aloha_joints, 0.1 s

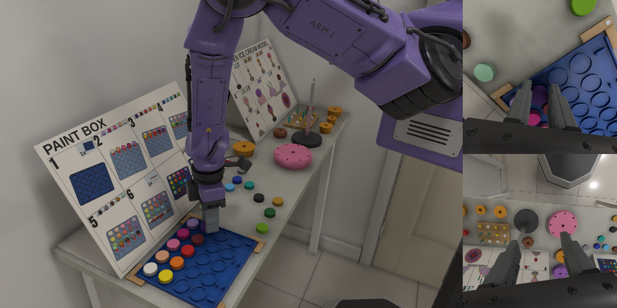R joints 137 43 63 122 -29 -96 67, 384 -127 1089, 0 0 -100, -50 87 0, 60. L joints 137 39 -8 119 103 27 -93, 374 380 812, 0 0 -100, -87 50 0, 27. Torso joints 766. Base. Camera -70 778 1335, 60 -63 -50, -73 -69 0
[2.400, 0.688, -0.143, 2.081, 1.806, 0.465, -1.631, 0.28, 2.393, 0.758, 1.093, 2.136, -0.510, -1.669, 1.168, 0.64, 0.766, 0.000, 0.000, 0.000]

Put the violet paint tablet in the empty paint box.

[2.390, 0.688, -0.133, 2.072, 1.808, 0.469, -1.633, 0.23, 2.393, 0.757, 1.093, 2.136, -0.510, -1.669, 1.168, 0.64, 0.766, 0.000, 0.000, 0.000]
